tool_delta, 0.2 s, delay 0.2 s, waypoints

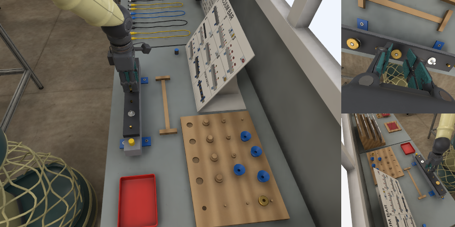R -155 548 555, 0 100 1, 5 1 -100, 38. Camera 668, -2 80 60, 100 3 0

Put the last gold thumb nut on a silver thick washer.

R524525497500500500504
